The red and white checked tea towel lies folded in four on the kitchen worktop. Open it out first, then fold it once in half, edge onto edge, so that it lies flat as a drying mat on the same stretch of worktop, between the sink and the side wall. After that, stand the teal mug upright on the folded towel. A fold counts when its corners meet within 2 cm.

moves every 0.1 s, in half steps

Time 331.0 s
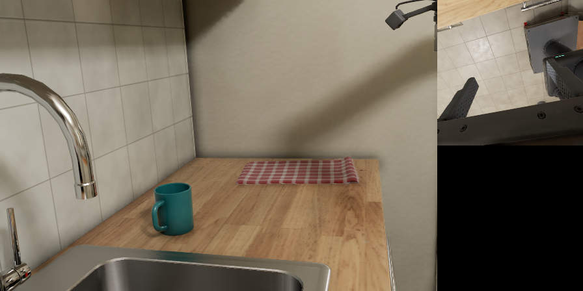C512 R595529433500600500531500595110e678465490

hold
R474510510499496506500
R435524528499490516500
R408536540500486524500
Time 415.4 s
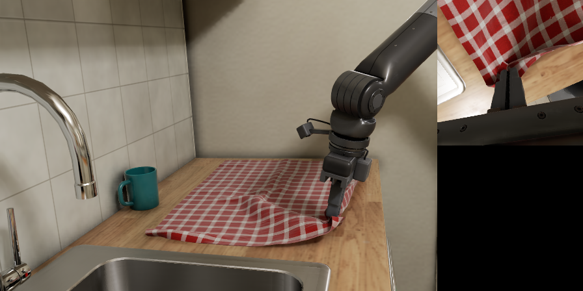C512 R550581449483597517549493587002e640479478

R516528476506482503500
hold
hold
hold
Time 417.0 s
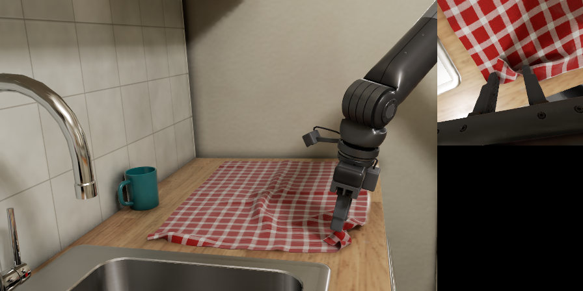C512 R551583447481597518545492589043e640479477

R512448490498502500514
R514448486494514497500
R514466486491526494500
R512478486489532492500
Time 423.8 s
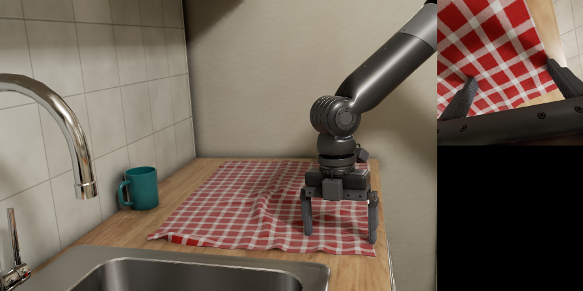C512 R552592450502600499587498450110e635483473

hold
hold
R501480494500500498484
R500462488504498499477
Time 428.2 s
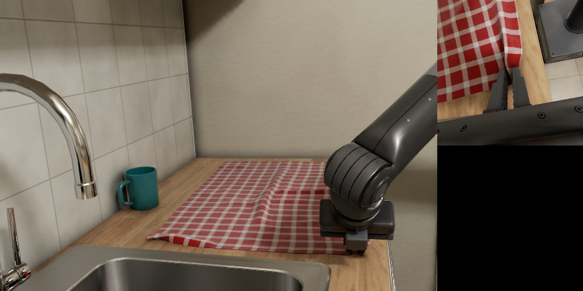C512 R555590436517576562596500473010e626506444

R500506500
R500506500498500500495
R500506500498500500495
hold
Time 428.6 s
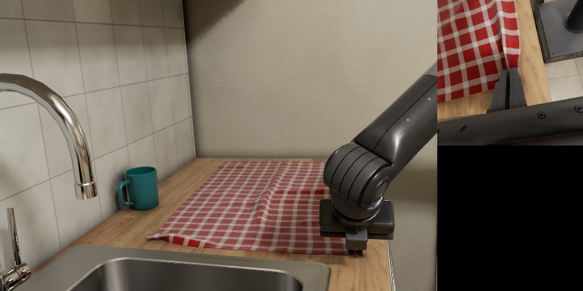C512 R555590435517577562596500473003e626506444

hold
hold
hold
hold
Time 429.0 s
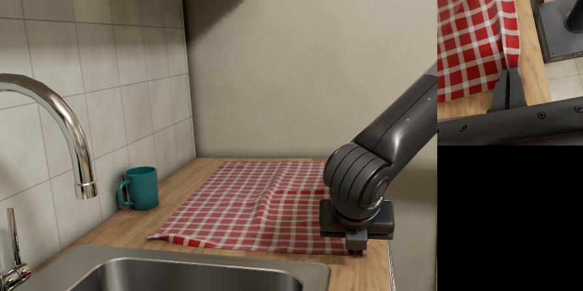C512 R555590435518577562596500473003e626506444

hold
hold
hold
hold
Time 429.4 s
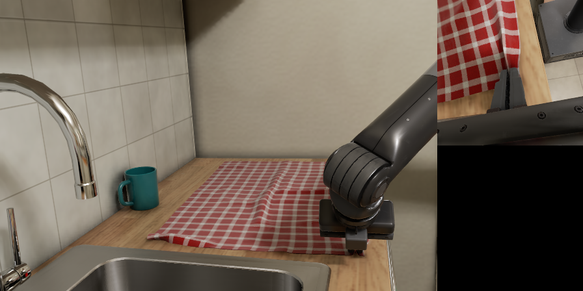C512 R555590435518577562596500473003e626506444

hold
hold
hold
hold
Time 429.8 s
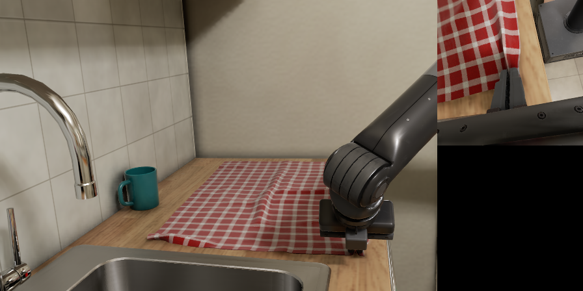C512 R555590435518577562596500473003e626506444

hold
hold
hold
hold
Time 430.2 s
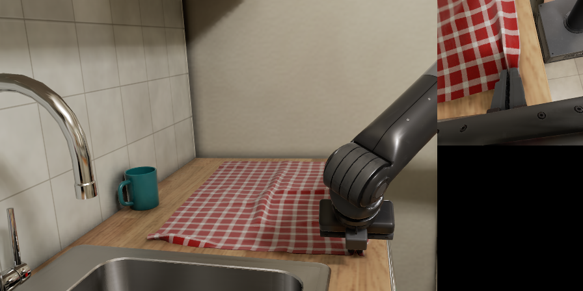C512 R555590435518577562596500473003e626506444

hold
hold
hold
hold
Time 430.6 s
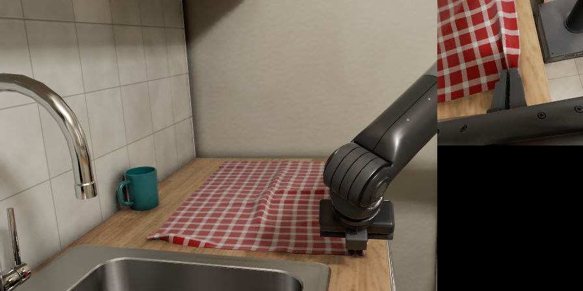C512 R555590435518577562596500473003e626506444

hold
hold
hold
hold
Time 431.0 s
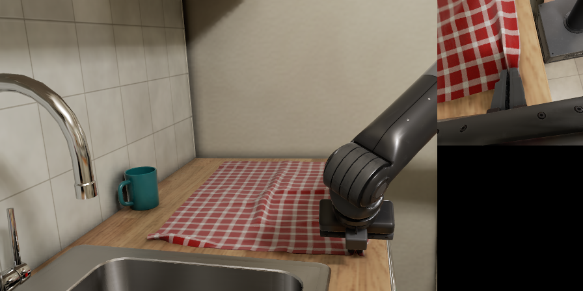C512 R555590435518577562596500473003e626506444

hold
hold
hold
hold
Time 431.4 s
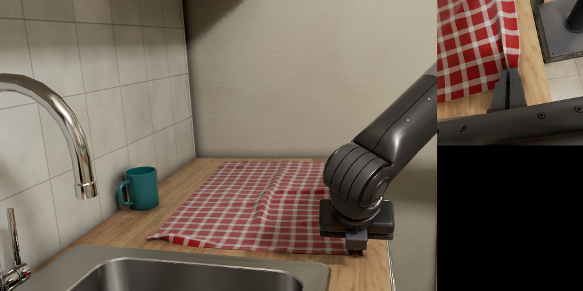C512 R555590435518577562596500473003e626506444

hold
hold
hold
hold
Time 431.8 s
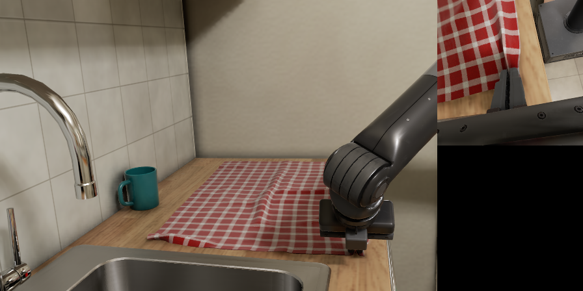C512 R555590435518577562596500473003e626506444

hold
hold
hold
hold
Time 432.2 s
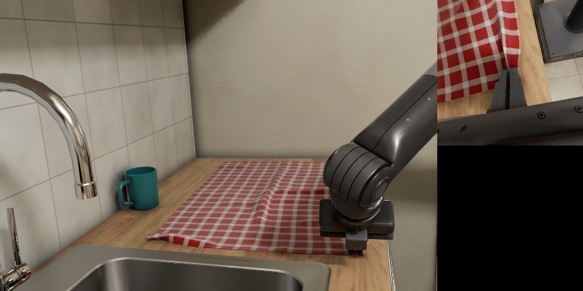C512 R555590435518577562596500473003e626506444

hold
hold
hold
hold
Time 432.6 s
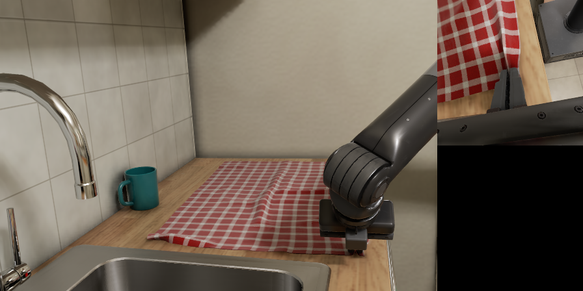C512 R555590435518577562596500473003e626506444

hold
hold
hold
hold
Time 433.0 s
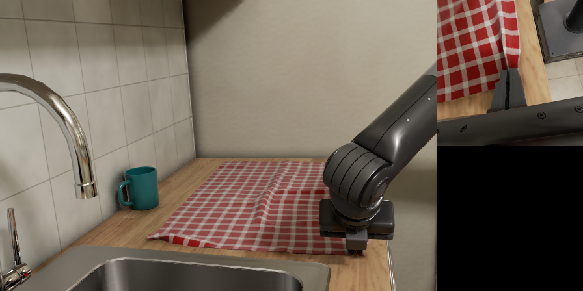C512 R555590435518577562596500473003e626506444

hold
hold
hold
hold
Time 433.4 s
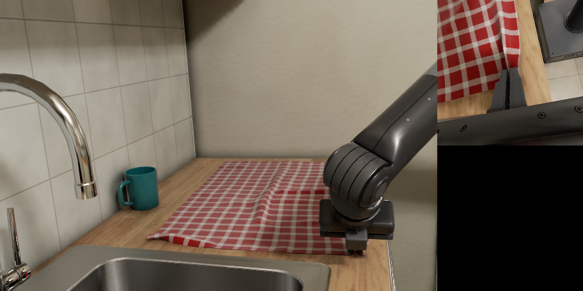C512 R555590435518577562596500473003e626506444

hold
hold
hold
R497480516498500500500
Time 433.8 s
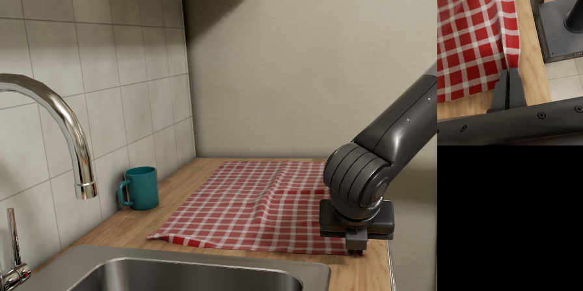C512 R555590435518577562596500473003e626506444

R495456530496500501500
R494440538495502503500
R496440536496502501500
R496438538496502501500
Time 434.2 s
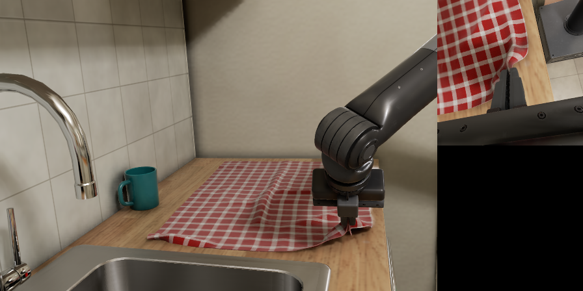C512 R554578443517579559596500472003e628499449

R494436538496502501500
R493432543496502501500
R494426552493502503500
R494418560493502503500
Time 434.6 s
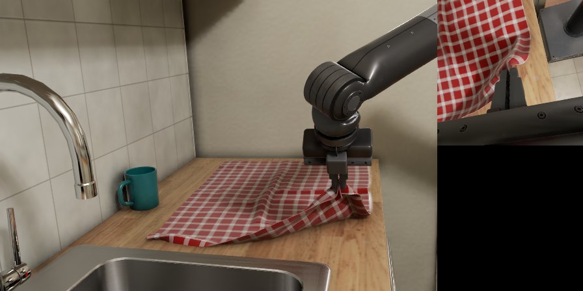C512 R553563453517582555596501470003e632492457

R494414562493502503500
R493414566491502503500
R493416566491502505500
R495418568491502503500
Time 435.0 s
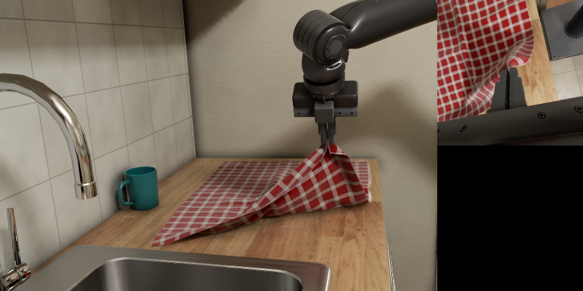C512 R552548465515585551595501469003e637484466

R497418568491502503500
R498420573491504503500
R500422575491504505500
R502428577491504505500
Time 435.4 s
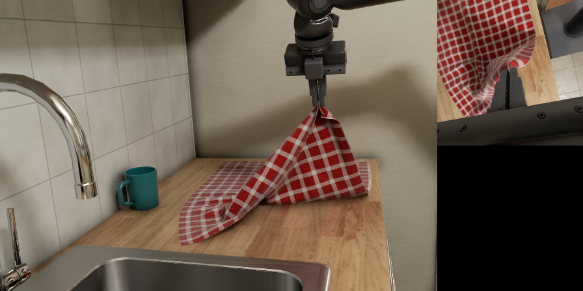C512 R551529482514589544594502467003e641479475

R505430580491502505500
R509436584491502503500
R510442587491502503500
R514454591491504503500
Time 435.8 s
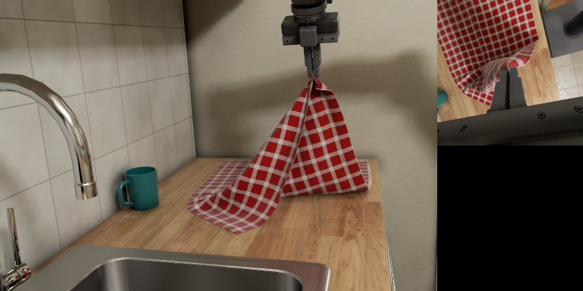C512 R553516500513592537594501465003e644476483

R519464596491504505500
R526478600491504505500
R530494600491502505500
R533514599491502505500
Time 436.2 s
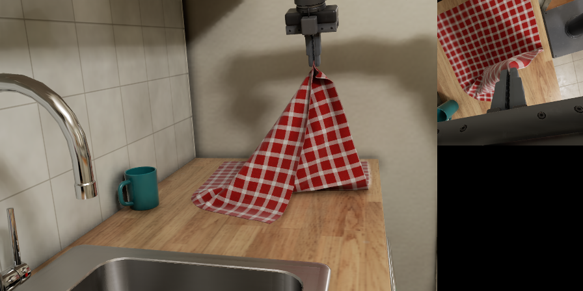C512 R558513518511594531593502463003e650472491

R536528593489504504500
R539542585489504504500
R541552582489504504500
R540560575489504504500
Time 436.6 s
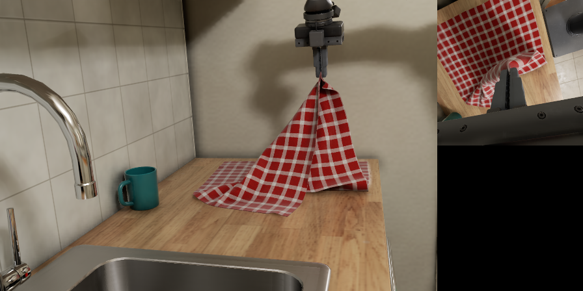C512 R567523539508597522592502460003e657470497

R539566571491502505500
R540572567491502505500
R540576563489504504500
R539578559487504504500
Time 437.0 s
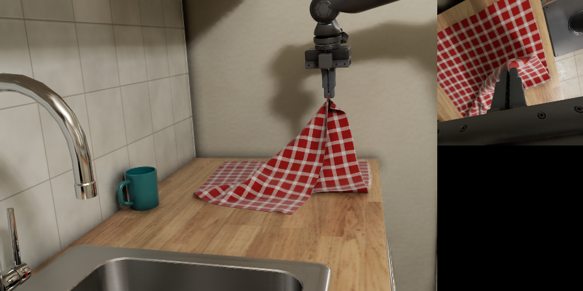C512 R575539552505599515591501458003e662468501

R539580557489504504500
R538582555489504504500
R536580550489502504500
R533572544491502505500
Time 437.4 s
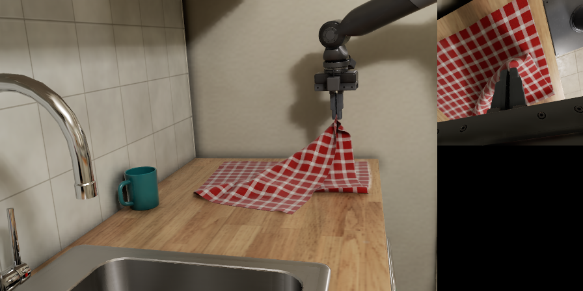C512 R582554562503600507590501456003e661469505

R528564537493502503500
R525558532493502503500
R525556530491502503500
R525556530491502503500
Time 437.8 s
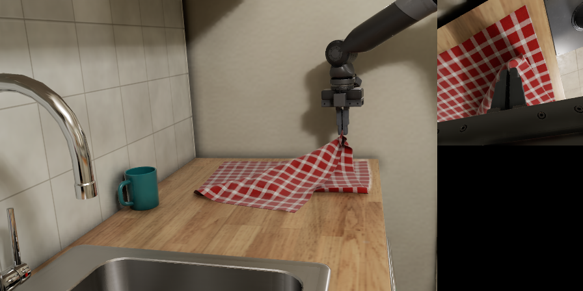C512 R588568570500600501589500454003e657470508

R521554530493502503500
R515534519
hold
hold
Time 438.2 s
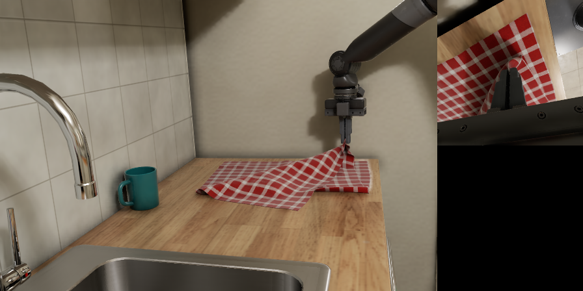C512 R591574574499600498589500454003e655471511

hold
hold
hold
hold
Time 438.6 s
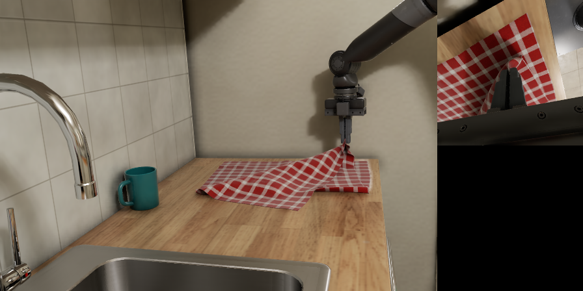C512 R591574574499600499589500454003e655471511

hold
R509506497
R519512493500498498500
R526516492502496498500
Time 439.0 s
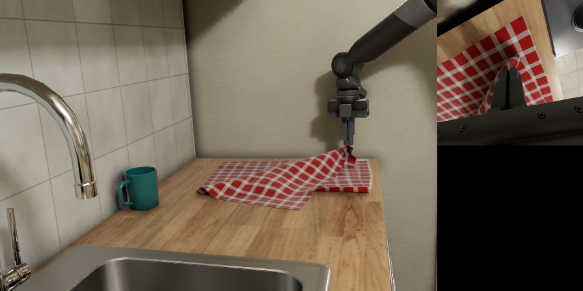C512 R593576573500600499589500455003e656471511

R521514493502494498527
R515510496
hold
hold
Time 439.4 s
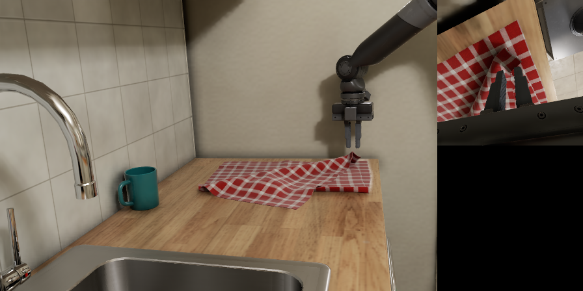C512 R596578572500600500590500457015e657470510

hold
hold
hold
hold
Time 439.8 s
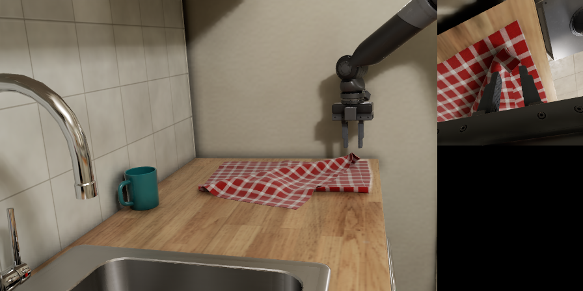C512 R596578572500600500590500456030e657470510

hold
hold
hold
hold
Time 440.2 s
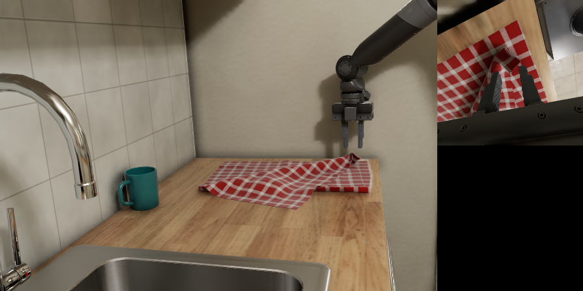C512 R596578572500600500590500456030e657470510

R490468486508488503516
R478442472513474504520
R469442456515468505500
R462464449515466505500
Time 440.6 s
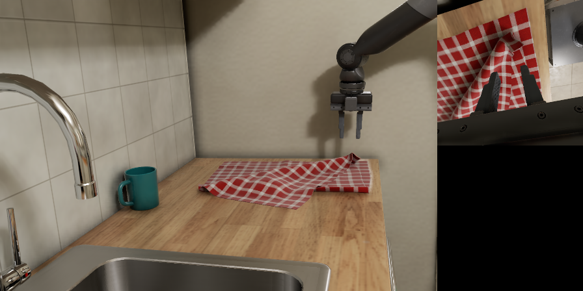C512 R591568566497600508596505473038e664468506

R457480440517466507500
R454490434517466507500
R452494431517468505500
R452494431515468505500
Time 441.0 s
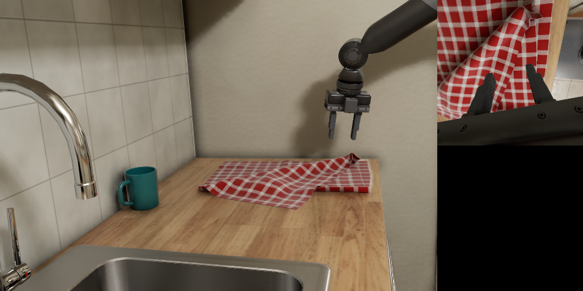C512 R581566552489598519599511499050e669467502

R452496431515468505500
R452496431517466507500
R452494431517466507500
R452494431515466507500
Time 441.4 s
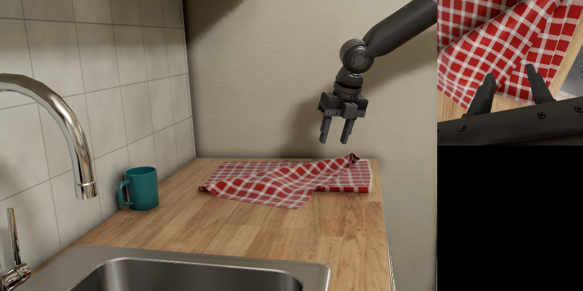C512 R571565538480594527596514524050e671466499

R454502434515468505500
R456510436515468505500
R457518440517466507500
R459526443517466507500
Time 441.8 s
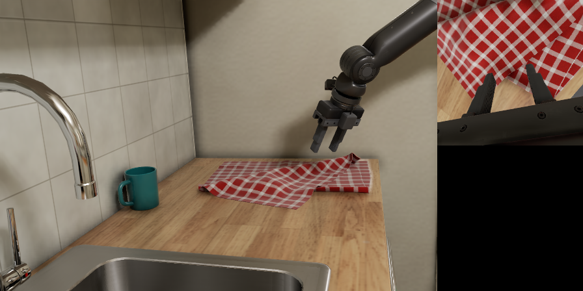C512 R562568524468589532586513548050e668467497

R461530443515466505500
R461530443515468505500
R460530445515468507500
R460532445517466507500
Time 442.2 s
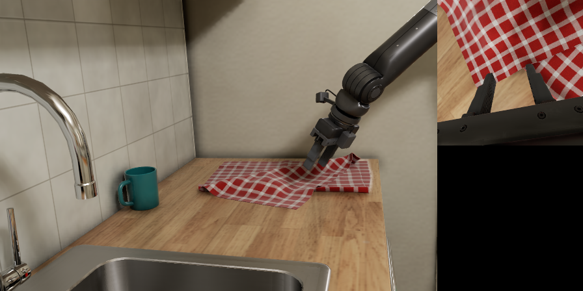C512 R554574513457584533572509569050e662468493

R462532445517466507500
R461530443515466505500
R461530443515468505500
R464528446515470507500
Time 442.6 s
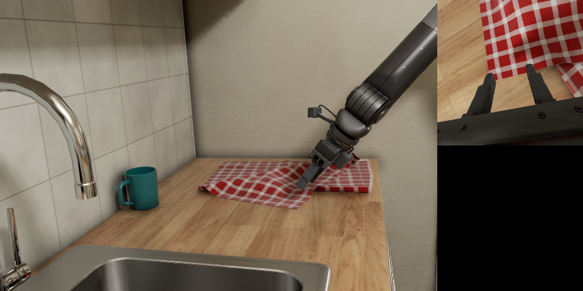C512 R546580502448579532555503583050e655471487

R477518466510480504500
R492506489
hold
hold
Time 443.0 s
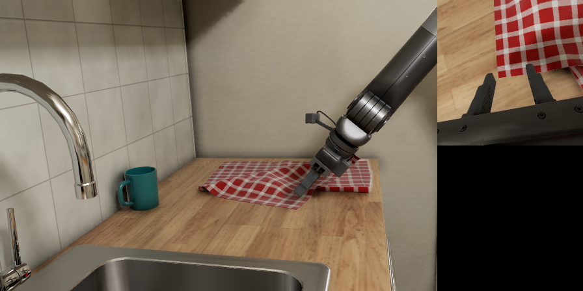C512 R544583498444577531548500588050e652472484

hold
hold
hold
R500498502
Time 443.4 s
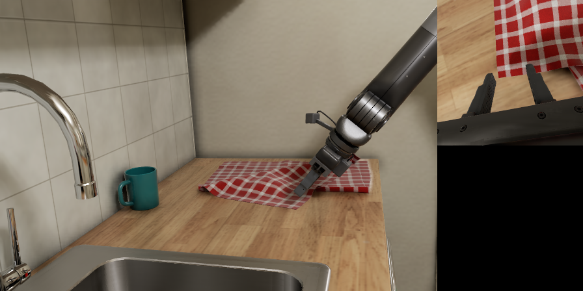C512 R544583498444577531548500588050e652472485

hold
hold
hold
R494514511500504500500
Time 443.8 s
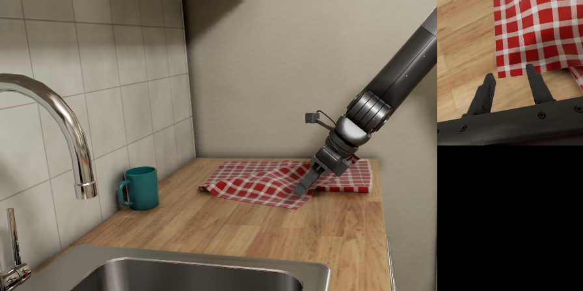C512 R543582498444577531548500588050e652472485

R489528518500508500500
R489534516
R492526509500504502500
R497522504
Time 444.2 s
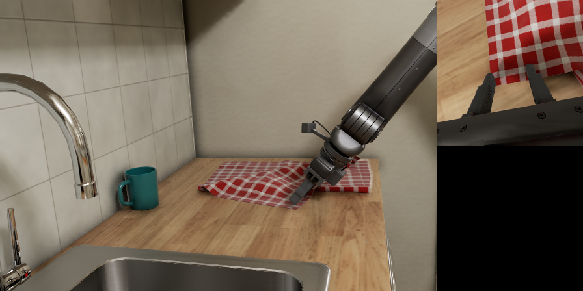C512 R541589501445577533552500586050e647475482

R500518502
R500512500
hold
R500504500500500500490
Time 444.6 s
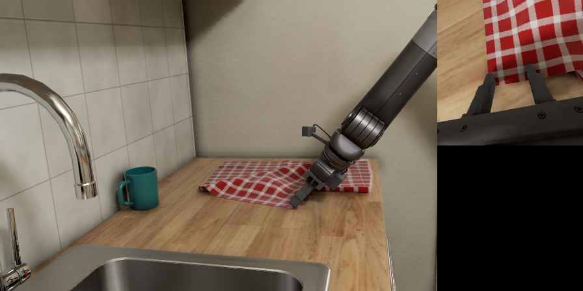C512 R541590501445576533552500585050e645476480

hold
hold
hold
hold
